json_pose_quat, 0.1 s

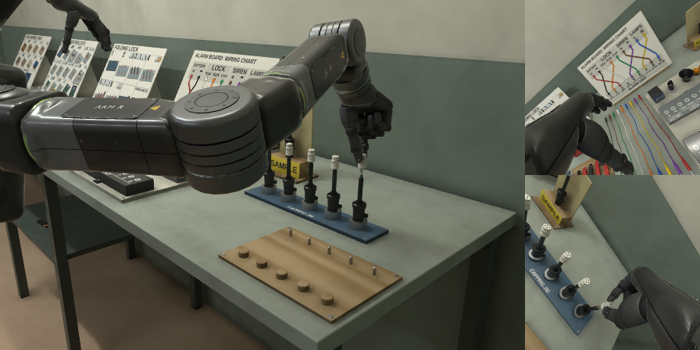R 585 -433 954, 4 -14 -99, 96 28 0, 2, tips 16 34 125, 16 58 126, 7 45 63, -10 43 56, -22 42 51. L 439 361 1104, 0 0 -100, -100 0 0, 96, tips 15 12 123, 21 -106 124, 4 -106 125, -13 -107 122, -28 -104 102. Base. Camera -113 -926 1197, 64 70 -32, 74 -68 0
{"right": {"position": [0.585, -0.433, 0.954], "rotation": [0.059, 0.596, 0.799, -0.045], "gripper": 0.002, "thumb": [0.016, 0.034, 0.125], "index": [0.016, 0.058, 0.126], "middle": [0.007, 0.045, 0.063], "ring": [-0.010, 0.043, 0.056], "little": [-0.022, 0.042, 0.051]}, "left": {"position": [0.439, 0.361, 1.104], "rotation": [0.000, 0.707, -0.707, -0.001], "gripper": 0.096, "thumb": [0.015, 0.012, 0.123], "index": [0.021, -0.106, 0.124], "middle": [0.004, -0.106, 0.125], "ring": [-0.013, -0.107, 0.122], "little": [-0.028, -0.104, 0.102]}, "base": [0.000, 0.000, 0.000]}

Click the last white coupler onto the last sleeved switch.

{"right": {"position": [0.585, -0.432, 0.949], "gripper": 0.000, "thumb": [0.017, 0.045, 0.122], "index": [0.018, 0.047, 0.122], "ring": [-0.011, 0.042, 0.056]}}
